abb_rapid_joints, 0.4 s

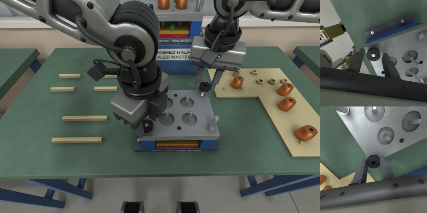R joints 102 37 -98 107 -81 87 -96, 417 -126 132, 0 0 -100, 26 97 0, 30. L joints 127 15 -119 123 -66 58 150, 298 32 120, 0 0 -100, 84 -54 0, 43. Torso joints 381. Base. Head 0 52. Camera 115 0 419, 62 0 -79, 0 -100 0
T_ROB_R: MoveAbsJ [102.1,37.2,-98.2,106.9,-81.0,86.6,-96.1], vmax, fine, tool0;
T_ROB_R: g_MoveTo 29.8;
T_ROB_L: MoveAbsJ [126.7,15.0,-118.7,123.4,-66.1,58.2,149.7], vmax, fine, tool0;
T_ROB_L: g_MoveTo 43.1;
Set_torso [380.7];
Set_base [0.0,0.0,0.0];
Set_head [0.1,52.0];

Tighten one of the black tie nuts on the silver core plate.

T_ROB_R: MoveAbsJ [101.1,37.1,-98.8,107.1,-82.2,85.6,-95.8], vmax, fine, tool0;
T_ROB_R: g_MoveTo 20.1;
T_ROB_L: MoveAbsJ [126.3,14.7,-119.2,123.5,-66.8,57.7,150.0], vmax, fine, tool0;
Set_head [0.0,51.9];
